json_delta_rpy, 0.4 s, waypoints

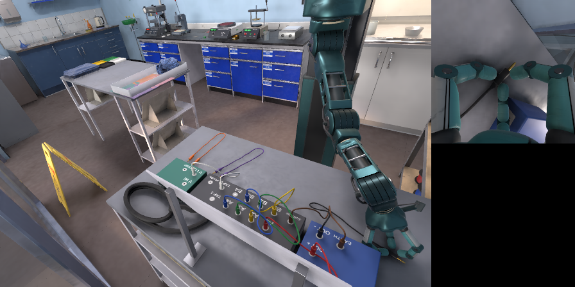R 551 381 831, 25 45 -86, 95 7 32, 24, tips 0 -20 136, 18 10 136, -18 10 137. Base. Camera 1043 224 1503, -59 -54 -60, -59 79 -12

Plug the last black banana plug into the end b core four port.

{"arm": {"position": {"x": 0.6, "y": -0.1, "z": -4.3}, "rotation": {"roll": 0.5, "pitch": 1.0, "yaw": 0.0}, "index": {"index_x": 0.1, "index_y": 0.0, "index_z": -0.1}, "middle": {"middle_x": -0.1, "middle_y": 0.1, "middle_z": -0.1}}, "base": {"forward": -0.1, "left": 0.0, "turn_left": 0.0}}
